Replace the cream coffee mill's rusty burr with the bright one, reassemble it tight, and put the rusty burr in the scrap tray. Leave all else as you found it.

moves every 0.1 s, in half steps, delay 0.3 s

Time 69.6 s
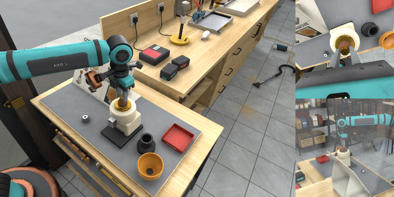C545 R477648398500600500572500430030

R498496500500440500500
R498496500500402500500
R498496500500376500500
R498496500500368500500
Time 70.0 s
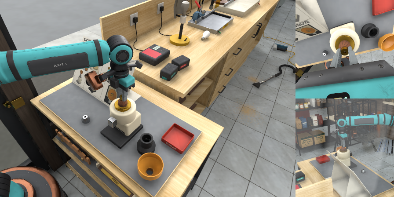C545 R477648398500600501577500436022

R498496500500366500500
R496496500500364500500
R496496500500364500500
R496496500500364500500
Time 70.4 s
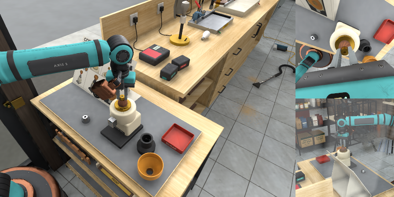C545 R477648398500600500600500505022

R496496500500366500500
R496496500500366500500
R496496500500366500500
R496496500500364500500
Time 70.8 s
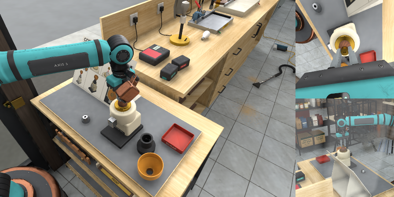C545 R477648398500600500563500578022

R496496498500364500500
R496496498500364500500
R496496498500366500500
R496496498500366500500
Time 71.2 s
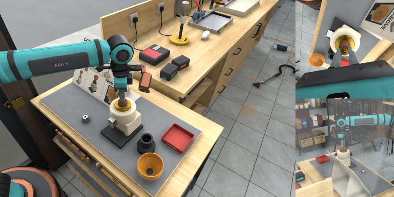C545 R477648398500600500485500599022

R496496498500366500500
R496496498500364500500
R496496498500364500500
R498496498500364500500
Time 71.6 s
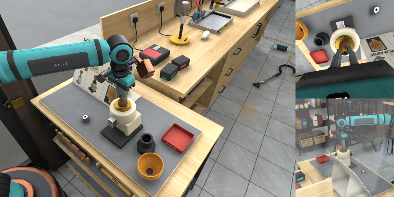C545 R477648398500600500417500555022

R498496498500366500500
R498496498500366500500
R498496498500366500500
R498496498500364500500
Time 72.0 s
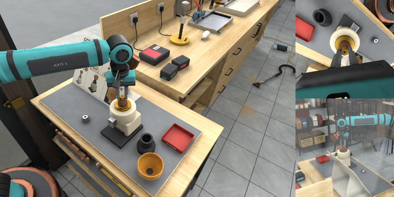C545 R477648398500600500403500475022

R498496498500364500500
R498496498500372500500
R498496498500412500500
R498496500500456500500
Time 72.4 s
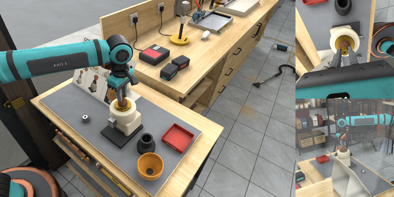C545 R477648398500600500453501412022

hold
hold
hold
R498496498500508500515
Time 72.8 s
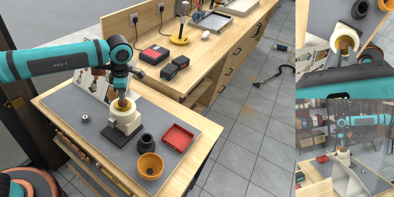C545 R477648398500600500501500400022

R498496498500522500508
R498496498500556500500
R498498500500592500500
R496498500500616500500
R496498500500624500500
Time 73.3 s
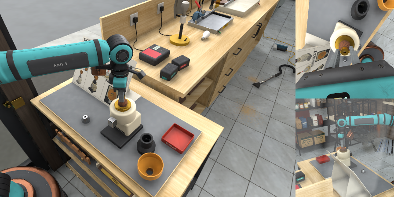C545 R477648398500600500497500400030

R496496500500626500500
R498496500500626498500
R498496498500624498500
R496498498500624498500
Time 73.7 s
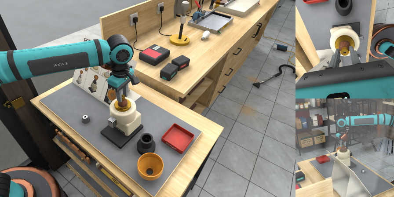C545 R477648398500600500439500421030

R496498498500624498500
R496498500500626498500
R498496500500626500500
R498496500500626500500
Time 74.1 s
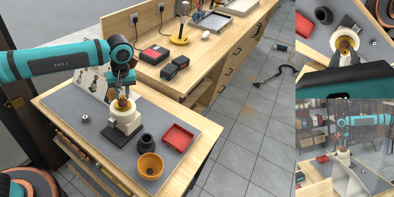C545 R477648398500600500401500486030

R498496500500624500500
R496498500500624498500
R496496500500624498500
R496496500500626500500
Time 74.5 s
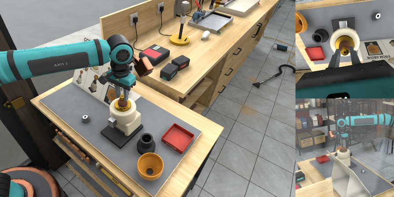C545 R477648398499600500420500560030

R498496500498626500500
R498498500498626500500
R498498500498624500500
R496498498500624500500
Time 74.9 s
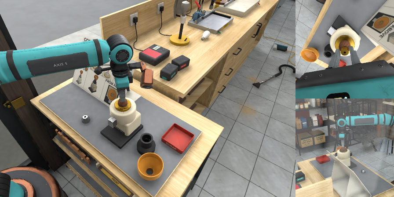C545 R477648398500600501484499599030

R496498498500624500500
R498496498500626500500
R498496500500626500500
R498496500500618500500
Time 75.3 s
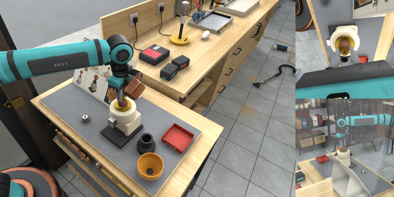C545 R477648398500600500557500582030

R496498500500582500500
hold
hold
hold
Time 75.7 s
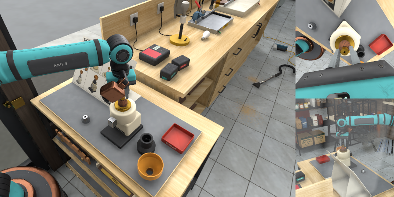C545 R477648398500600500598500519030

hold
R498496500500492500482
R498496500500478500500
R498496500500442500500
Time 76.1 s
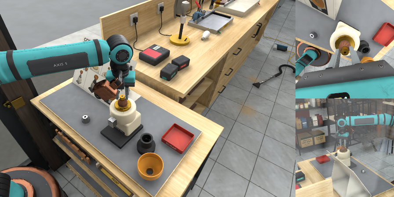C545 R477648398500600500600500501030

R498496500500404500500
R498496500500378500500
R496496500500370500500
R496496500500368500500
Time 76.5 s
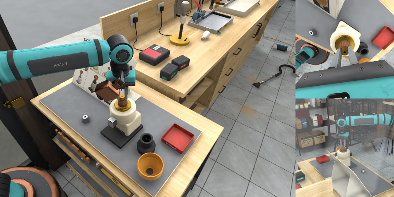C545 R477648398500600500599500515022

R496494500500368500500
R496494500500368500500
R496494498500368500500
R496494498500368500500
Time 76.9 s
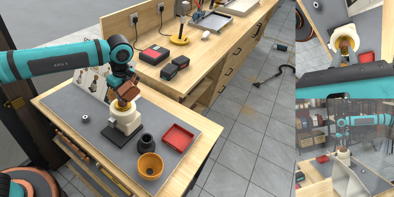C545 R477648398500600500560500580022

R496494498500368500500
R496494500500368500500
R496492500500368500500
R496492500500370500500
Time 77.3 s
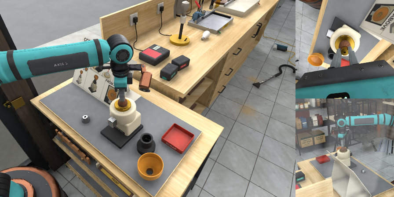C545 R477648398500600500483500599022

R496492498500370500500
R498492498500368500500
R498492498500368500500
R498490498500368500500
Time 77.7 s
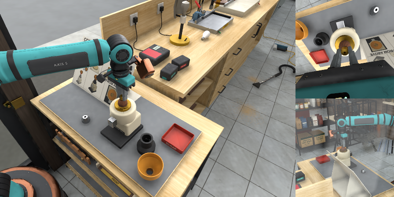C545 R477648398500600500417500556022

R498490500500368500500
R498490500500368500500
R498490500500376500500
R498490500500414500500
